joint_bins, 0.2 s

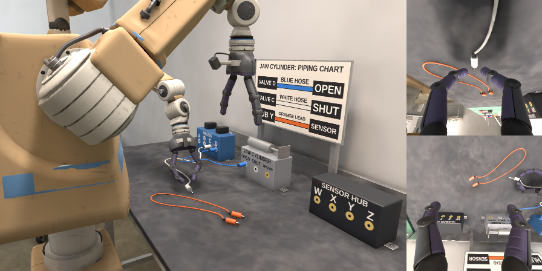R joints 134 -8 -113 66 -84 50 67, 404 -67 290, 0 0 -100, 0 100 0, 126, tips 0 -74 146, 0 74 147. L joints 103 37 -123 106 -40 14 -28, 372 164 40, -5 -43 -90, 99 -13 0, 24, tips 0 20 146, 0 -20 146. Torso joints 484. Base. Camera -28 -675 426, 46 85 -25, 88 -48 1

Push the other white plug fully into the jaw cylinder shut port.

128 128 128 128 128 128 128 255 128 128 128 128 128 128 126 128 128 127 129 127 127 48 128 128 128 128 128 128 128 128 128 128
